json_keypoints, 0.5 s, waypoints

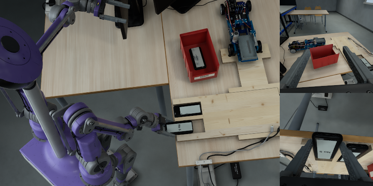R 295 -313 26, 41 -40 -82, 70 71 1, 66. L 494 93 408, 50 -82 -27, -83 -54 11, 80. Camera -141 -775 1719, 25 38 -89, 65 -75 -13
{"right": {"points": [245.7, -265.9, 125.1, 264.7, -343.8, 26.1, 324.9, -283.0, 26.8]}, "left": {"points": [433.6, 192.0, 439.5, 452.3, 66.1, 413.0, 535.6, 120.3, 402.3]}}

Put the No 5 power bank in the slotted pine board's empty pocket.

{"right": {"points": [245.7, -266.4, 113.0, 260.5, -349.3, 14.0, 329.9, -277.9, 14.7]}, "left": {"points": [433.6, 192.1, 439.5, 452.2, 66.1, 413.0, 535.5, 120.4, 402.3]}}
